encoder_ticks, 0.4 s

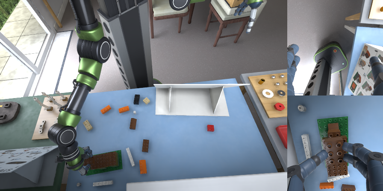R joints 57 5 74 24 -47 139, 353 -579 123, -3 2 -100, -88 46 4, 25, tips 0 -21 144, 12 21 147, -12 21 146. L joints 54 -7 120 42 -107 106, 328 440 322, 0 0 -100, 82 -58 0, 126, tips 0 75 145, 12 -74 147, -12 -74 147. Torso joints 823. Base. Camera 634 -374 863, -46 24 -86, 60 79 -10
2694,2099,2890,2323,1511,3634,25,0,-21,144,12,21,147,-12,21,146,2664,1968,3409,2529,834,3249,126,0,75,145,12,-74,147,-12,-74,147,823,0,0,2048

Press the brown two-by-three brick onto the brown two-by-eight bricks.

2693,2121,2817,2327,1566,3626,10,0,4,132,12,-3,137,-12,-1,137,2664,1968,3409,2529,834,3248,126,0,75,145,12,-74,147,-12,-74,147,823,0,0,2048
